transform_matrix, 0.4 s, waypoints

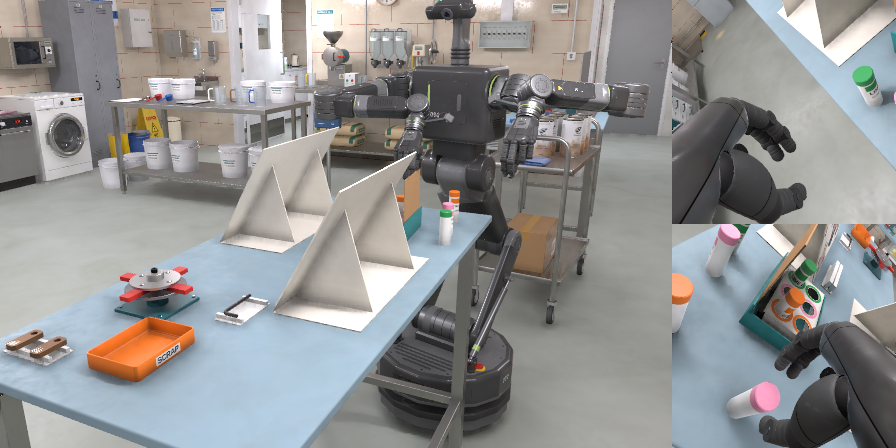R 324 41 976, 0 0 -100, 95 31 0, 46, tips 15 16 124, 24 77 125, 6 77 125, -10 40 66, -21 39 60. L 386 387 1052, 0 0 -100, -99 -16 0, 31, tips 15 -24 124, 24 -70 125, 6 -69 125, -10 -40 66, -21 -39 60. Base. Camera 1825 1023 1380, -72 -62 -30, -65 76 -1
right matrix: -0.314 0.949 0.001 0.324 0.949 0.314 -0.003 0.041 -0.004 0.000 -1.000 0.976; gripper: 0.046; thumb: 0.015 0.016 0.124; index: 0.024 0.077 0.125; middle: 0.006 0.077 0.125; ring: -0.010 0.040 0.066; little: -0.021 0.039 0.060
left matrix: 0.157 -0.988 0.002 0.386 -0.988 -0.157 -0.001 0.387 0.001 -0.002 -1.000 1.052; gripper: 0.031; thumb: 0.015 -0.024 0.124; index: 0.024 -0.070 0.125; middle: 0.006 -0.069 0.125; ring: -0.010 -0.040 0.066; little: -0.021 -0.039 0.060
base: 0.000 0.000 0.000

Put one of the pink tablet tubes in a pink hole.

right matrix: -0.314 0.949 0.000 0.323 0.949 0.314 -0.004 0.041 -0.004 -0.001 -1.000 0.968; gripper: 0.039; thumb: 0.015 0.018 0.124; index: 0.024 0.076 0.125; middle: 0.006 0.075 0.125; ring: -0.009 0.040 0.066; little: -0.021 0.039 0.061
left matrix: 0.157 -0.988 0.001 0.386 -0.988 -0.157 -0.001 0.387 0.001 -0.001 -1.000 1.052; gripper: 0.030; thumb: 0.016 -0.023 0.124; index: 0.023 -0.070 0.125; ring: -0.010 -0.041 0.065
